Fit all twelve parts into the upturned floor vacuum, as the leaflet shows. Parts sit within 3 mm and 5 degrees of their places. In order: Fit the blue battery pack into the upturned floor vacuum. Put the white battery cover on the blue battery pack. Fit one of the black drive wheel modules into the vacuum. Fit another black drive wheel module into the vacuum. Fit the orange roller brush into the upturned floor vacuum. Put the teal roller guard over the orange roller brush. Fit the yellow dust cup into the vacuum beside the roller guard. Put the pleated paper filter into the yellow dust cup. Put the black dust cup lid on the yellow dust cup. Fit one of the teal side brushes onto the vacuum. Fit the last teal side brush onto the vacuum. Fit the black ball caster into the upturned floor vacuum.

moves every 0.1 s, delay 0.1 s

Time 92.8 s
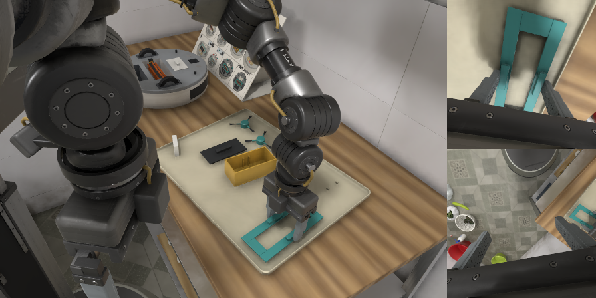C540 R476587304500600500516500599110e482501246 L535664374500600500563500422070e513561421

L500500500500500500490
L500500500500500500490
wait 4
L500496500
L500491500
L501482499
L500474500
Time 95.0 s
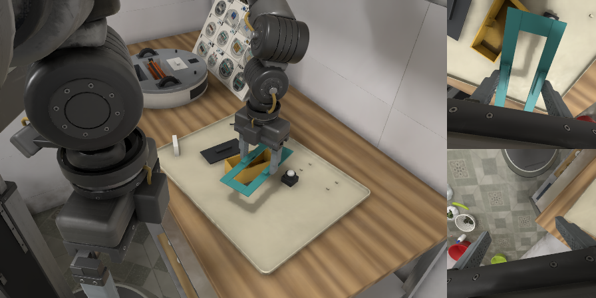C540 R476587304500600500516500599110e482501246 L519639402500600499579499439070e510545457

L471499552500488501500
L470499553500487500500
L469498552500487500500
L469498552501488500500
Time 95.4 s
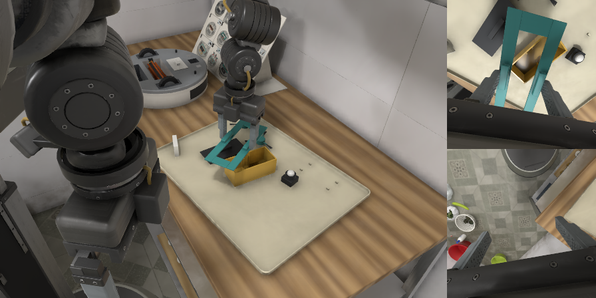C540 R476587304500600500516500599110e482501246 L508639422500600499588499453070e499544477

L470499551501488501500
L470501551500488501500
L471501551500488500500
L471500552500488500500
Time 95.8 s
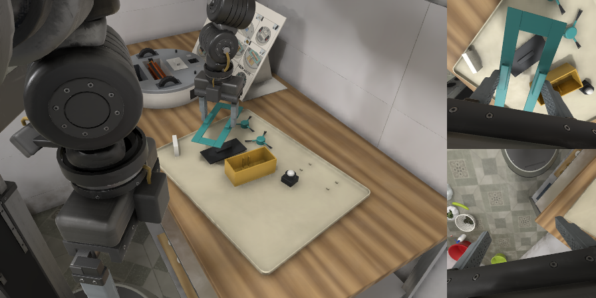C540 R476587304500600500516500599110e482501246 L496638442500600500595500468070e482542494

L471499552500488500500
L470499553500487500500
L469498553500487500500
L469498554500487500500
